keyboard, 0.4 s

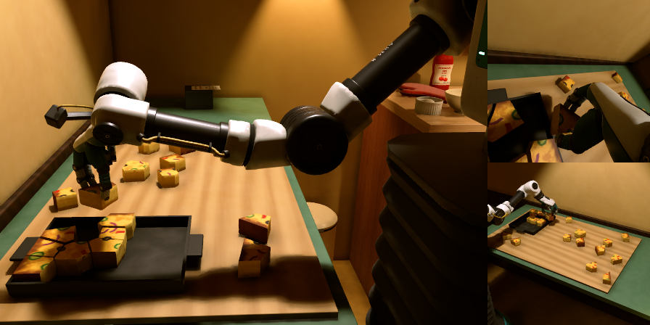R -272 343 763, 1 100 0, -69 0 72, 46, tips 15 14 124, 24 75 125, 6 75 125, -10 43 56, -22 42 51. Base. Camera 439, 0 36 93, 100 -1 0

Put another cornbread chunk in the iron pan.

> a31 f1 s33 q26 x15
